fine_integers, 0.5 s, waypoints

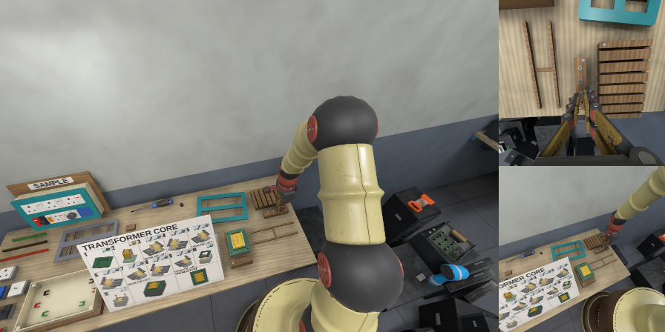R 505 -86 817, 0 0 -100, 100 3 0, 8. Base. Camera 54 173 1681, 64 -15 -75, -22 -97 0
50451,-8555,81745,-21891,-22529,13,778,0,0,0

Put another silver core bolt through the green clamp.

49452,-7313,88420,-21798,-22630,3,512,11,-15,-1
